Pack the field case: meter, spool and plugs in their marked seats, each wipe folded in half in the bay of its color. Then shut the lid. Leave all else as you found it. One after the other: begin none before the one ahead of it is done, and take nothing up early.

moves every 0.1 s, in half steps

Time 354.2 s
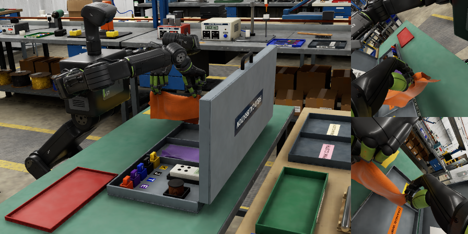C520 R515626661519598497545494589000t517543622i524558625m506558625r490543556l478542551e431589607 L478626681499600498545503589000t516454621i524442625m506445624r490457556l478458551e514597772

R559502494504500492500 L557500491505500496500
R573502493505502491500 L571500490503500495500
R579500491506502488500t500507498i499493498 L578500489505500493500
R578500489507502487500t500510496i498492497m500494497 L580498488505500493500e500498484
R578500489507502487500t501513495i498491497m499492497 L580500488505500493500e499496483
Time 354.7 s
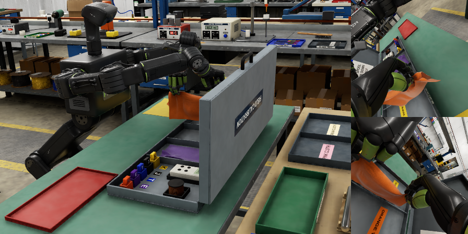C520 R536627659528596503545484588000t517544622i523557625m507558625r490543556l478542551e442594614 L499627678503600502545497589000t516454621i524442625m506445624r490457556l478458551e515598769

R578500489506502488500t501516493i498489496m499491496 L578500489505500493500
R577500490506502488500t501513494i499490496m499492496 L575502489505500493500
R575500492506500488500t501516493i498489496m500491495 L574502490504500492500
R563510493504500489500t502519491i498487495m500489494 L561512493505500493500
R549520497503502490500t502522489i497486494m500488494 L546522497503500495500
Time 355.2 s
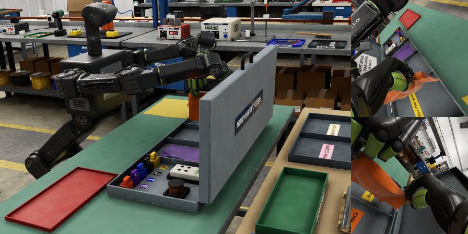C520 R554629657536593508543476587000t517544622i524557625m506557624r490543556l478542551e456601630 L517629676508599506545491589000t516454621i524442625m506445624r490457556l478458551e515599763

R530532499 L526532500
R513540500t501518491i497488495m499490495 L510538500e502514503
R501538494t500511496i499491497m498494497 L498538494
R492534486t500506498i499493498m498496498 L490532485
R484526477500500497500 L483524475
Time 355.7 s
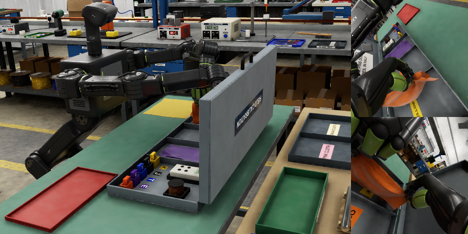C520 R559638656538592508543475587000t517544622i524557625m506557624r490543556l478542551e458606634 L521638674509599507545490589000t516454621i524442625m506445624r490457556l478458551e515603763

R480518468m500495498 L478514466
R477512462t500508497 L479512463
R477510462 L479510461
R479512463 L480512462
R480514465 L480514465
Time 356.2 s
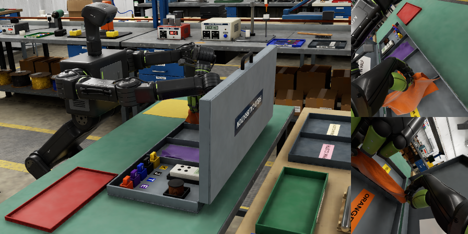C520 R554643645539592508543474586000t516543622i523557625m506557625r490543556l478542551e453609624 L515643663509599507545490589000t516454621i524442625m506445624r490457556l478458551e515605754

R480518468 L481516469
R480518468 L481518469
R482522471 L482522471
R485524471 L482524471e493506472
R484522474 L484524474
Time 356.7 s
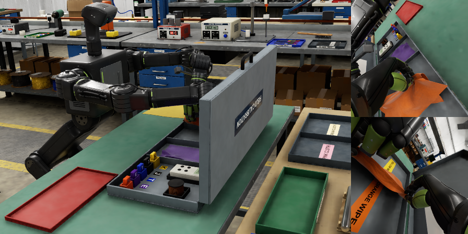C520 R550650637539592508543474586000t516543622i523557625m506557625r490543556l478542551e449613619 L511649655509599507545490589000t516454621i524442625m506445624r490457556l478458551e513607747

R484520474 L486520476
R484520477 L486522476
R484522477 L487520477
R487520480 L487520480
R488518482 L489518483
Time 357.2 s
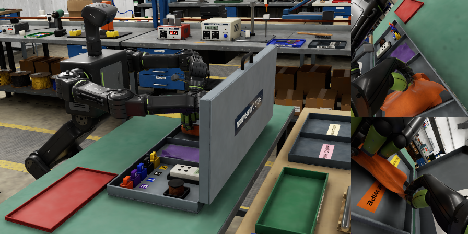C520 R546656630539592508543474586000t516543622i523557625m506557625r490543556l478542551e446617616 L508655648509599507545489589000t516454621i524442625m506445624r490457556l478458551e511610740

R488516482 L488518484
R488516484 L488518484
R488518484 L486518483
R489518483 L489516483
R490514485 L493512488
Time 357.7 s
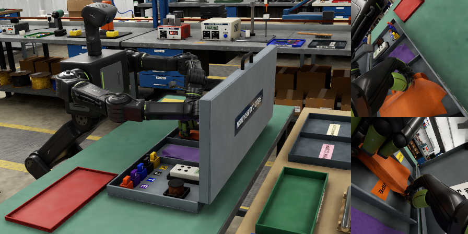C520 R543661625539592508543474586000t516543622i523557625m506557625r490543556l478542551e444620614 L505660643509599507545490589000t516454621i524442625m506445624r490457556l478458551e510612736

R493508491 L494508492
R495502497
L497500502
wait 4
R498498504
hold
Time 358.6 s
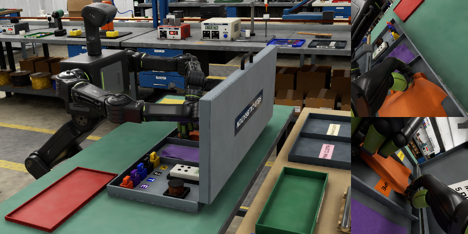C520 R543662624539592508543474586000t516543622i523557625m506557625r490543556l478542551e444620613 L504661643509599507545490589000t516454621i524442625m506445624r490457556l478458551e509613735

R498498504
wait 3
R498496501t500506498i499495498m500496498r500500501l500500501
R497496500t499499500i500499499m500500499r500499504l501498502
R496496498t499484502i500511500m500512501r500497509l501498505
R496496498t499488502i500506500m500506501r500498505l501498507
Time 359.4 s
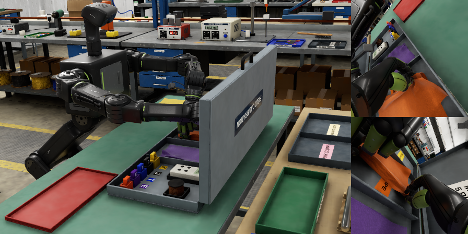C520 R543662623539592508543474586004t516540623i523558625m506559624r490541560l479540553e444620613 L504661643509599507545490589000t516454621i524442625m506445624r490457556l478458551e509613735

R496494501t499478501i500516500m500516501l500499506
R496492501i500512500r500500502
R497488500
R496482498l500500501
R496476498t500495501r500500502
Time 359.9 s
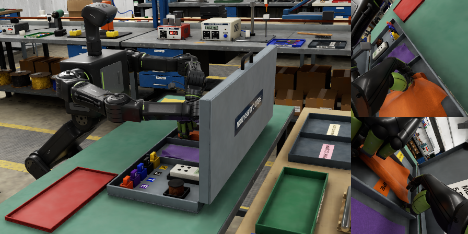C520 R542660623539592508543474586041t515520624i523575625m506575625r490540565l479539559e443619613 L504661643509599507545490589000t516454621i524442625m506445624r490457556l478458551e509613735

R497472500
R497474502t501500500
R498478504t500501500
hold
hold
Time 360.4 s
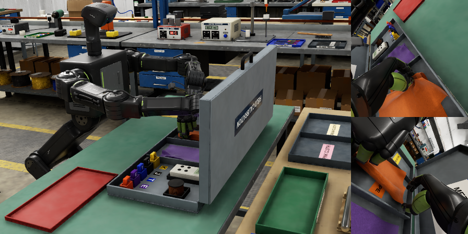C520 R542655622539592508543474586043t515518624i523575625m506575625r490540566l479539560e443617612 L504661643509599507545490589000t516454621i524442625m506445624r490457556l478458551e509613735

hold
R500502513500500503500t500505500i500495500m500495500
R503506526498500504500
R507512538497500502500t500505500i500495500m500495500
R507516541497500502500t500505500i500495500m500495500
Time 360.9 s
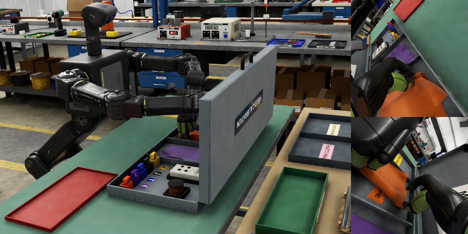C520 R543656627537593507544476587033t515522625i523571625m506570625r490540566l479539560e444617613 L504661643509599507545490589000t516454621i524442625m506445624r490457556l478458551e509613735

R503520533497500502500t500505500i500495500m500495500
R499518518t500505500i500495500m500495500
R498520507t500505500i500495500m500495500
R498518501t500505500i500495500m500495500
R500516503t500505500i500495500m500495500 L498498501
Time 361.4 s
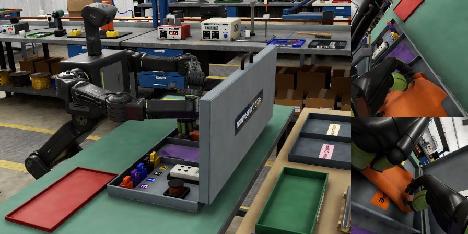C520 R544663630536593506544478587017t515531625i523562625m506562625r490540566l479539560e444619614 L504661643509599507545490589000t516454621i524442625m506445624r490457556l478458551e509613735

R498510504t500505500i500495500m500495500
R497506500498500501500t500505500i500495500m500495500
R498504497497500502500t501504500i500496500
R497502492495500504500t502505499i500497499m500497499
R494502487492500503500t502512496i499493498m499493497r500500497l500500498
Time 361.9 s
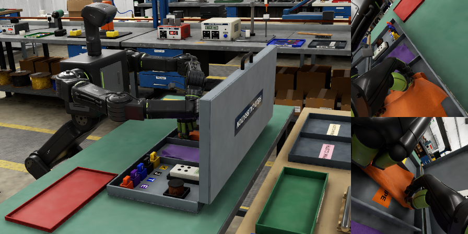C520 R543664629535594503544480587002t515539624i524557625m506556625r490540566l479539560e445619614 L504661643509599507545490589000t516454621i524442625m506445624r490457556l478458551e509613734

R492500483491500505500t502515494i498491497m499492496l501500497
R492498481489500506500t501510496i499493497m500494497r500500497
R492500481489500506500t501506498i499494498m500498499r500500497l501501497
R494500482489500506500t501503499i499495498r500500497
R494500482489500506500t500502500i499496499m500500501r500500497l500500498
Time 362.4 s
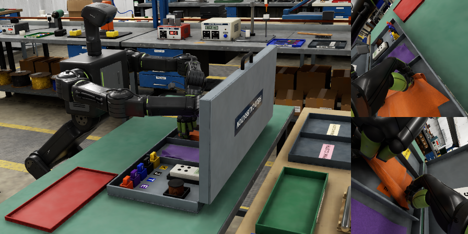C520 R542663624530595495545490589000t516544622i524556625m506551623r490540561l479540555e446617615 L504661643509599507545490589000t516454621i524442625m506445624r490457556l478458551e509613734

R495500481489500506500t500501500m500501501r500500497l500500498
R495500481489500506500t500501500l500500498
R495500484490500503500t500499500r500501498l500501498
R497490490496500501500i500497499m500501500l500501499
R496480495502500499500t499498501m500501501r499501501l500501501
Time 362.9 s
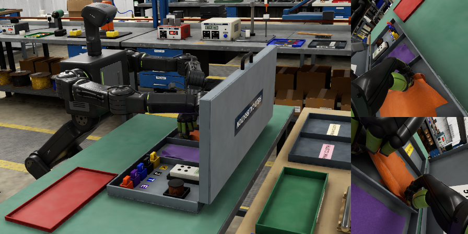C520 R541663620527596489545497589000t516542623i523554625m506552624r490541558l479540553e447614616 L505661643509599507545490589000t516454621i524442625m506445624r490457556l478458551e509613734

R498472501505500496500t499498501r500500502l500500502
R498468504505500496500r500500503l500499503
R498468504506500498500t500497501i500502501m500503501r500499504l500499503
R498470504506500498500
R498482504l500500502
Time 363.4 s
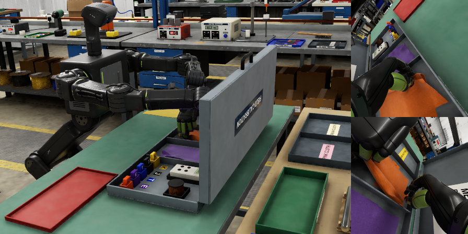C520 R541655620530595494545491589002t515539624i524555625m506556626r490540563l478540557e446612615 L504661643509599507545490589000t516454621i524442625m506445624r490457556l478458551e509613734

R497492502r500500502l500500502
Rr500500502
Rr500500502l500500502
R499498506499500498500t500496500i500504500m500504500r500500502
R506500511498496494500
R511502517497490490500t500495500i500505500m500505500
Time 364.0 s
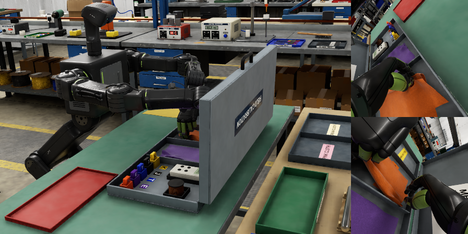C520 R542655620531595494544491590008t515536624i524558625m506559626r490540566l478540559e446612615 L504661643509599507545490589000t516454621i524442625m506445624r490457556l478458551e509613734

R521504527496484485500t500491500i500509500m500508500
R529506533492482481500t500495500i500505500m500505500
R531508539493480478500t500487500i500512500m500512500
R530506538493480478500t500495500i500504500m500504500
R524504530494482482500t500488500i500511500m500511500
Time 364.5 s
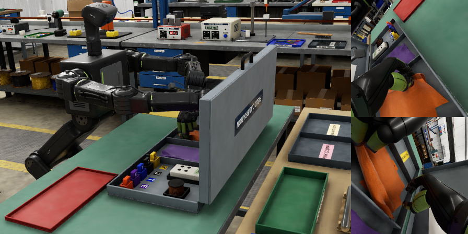C520 R549657627546589496528490595029t515525624i524569625m506569626r490540566l478540559e451616621 L504661643509599507545490589000t516454621i524442625m506445624r490457556l478458551e509613734

R518502519494488487500
R509502511
hold
R497496502i500501500
hold
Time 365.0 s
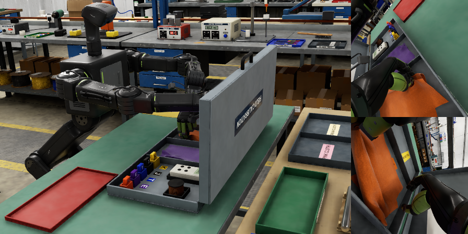C520 R553658631553585496521491597047t515516624i524577625m506578626r490540566l478540559e453617624 L504661643509599507545490589000t516454621i524442625m506445624r490457556l478458551e509613734

R497498502t500499500i500501500m500501500
R497508502500500497500
R497520502499500496500t500499500i500501500
R498522501498500494500i500501500
R498520504
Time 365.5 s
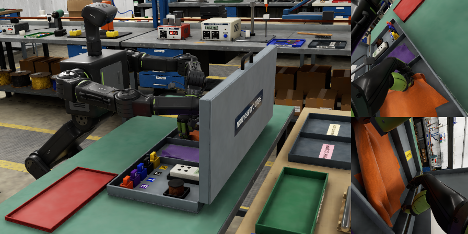C520 R553661631555583496520491598049t515515624i524579625m506579626r490540566l478540559e451619622 L504661643509599507545490589000t516454621i524442625m506445624r490457556l478458551e509613734

R497516502
R497512502
hold
Rt501501500i500499500m500499499
R498504504t502506500i500497500m500497499r500500499
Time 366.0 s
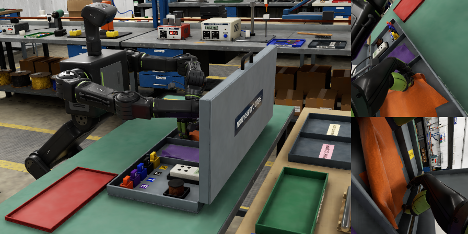C520 R553664631556583496520491598049t513515624i524579625m506578625r490540566l478540559e451621622 L504661643509599507545490589000t516454621i524442625m506445624r490457556l478458551e509613734

R501504507502500499500t502512499i500494500m500494499r500500497l501500498
R500504510t503521497i499490499m500490498
R499504508503498500500t504529492i499484497m500485496r500500497l501500497
R499504508506498501500t503525492i499484497m500486496r500500497
R500502510t501514496m500490498r500500497l500500498
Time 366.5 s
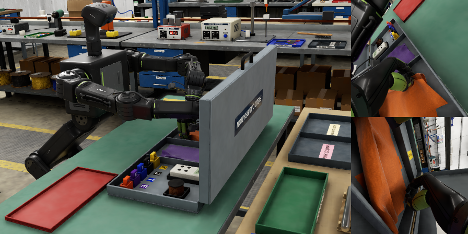C520 R554664633557582499519488597004t517544618i522564623m506562621r490540562l479540556e452621623 L504661643509599507545490589000t516454621i524442625m506445624r490457556l478458551e509613734

R499502511504500499500t500507498i500492498m500493499r500500497l500500498
R499500508506500498500t499500502i500495500m500496501r500500497l500500498
R499500508509498498500t500502500i500495499m500496500r500501497l500501498
R497500510510496500500t500501501i500496500r500501497l500501498
R499502508512496498500t501507498i500493499m500494499l500501498
